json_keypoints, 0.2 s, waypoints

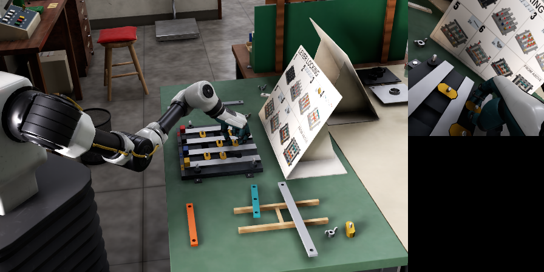R 652 -280 32, 2 -1 -100, 62 -79 2, 15, tips 15 31 124, 23 61 126, 6 61 125, -10 43 56, -22 41 51. Base. Camera -562 -944 877, 72 47 -51, 52 -85 -5
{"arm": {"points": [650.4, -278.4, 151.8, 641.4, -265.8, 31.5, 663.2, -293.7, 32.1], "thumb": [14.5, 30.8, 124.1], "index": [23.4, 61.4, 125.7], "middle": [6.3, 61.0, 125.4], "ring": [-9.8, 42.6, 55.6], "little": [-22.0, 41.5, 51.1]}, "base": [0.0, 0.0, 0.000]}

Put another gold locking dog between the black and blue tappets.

{"arm": {"points": [651.0, -278.2, 154.3, 637.2, -259.8, 33.9, 668.3, -299.5, 34.8], "thumb": [14.5, 22.8, 124.2], "index": [23.3, 69.6, 125.8], "middle": [6.3, 69.8, 125.6], "ring": [-9.8, 41.0, 59.6], "little": [-22.0, 40.5, 53.6]}, "base": [0.0, -0.1, 0.001]}
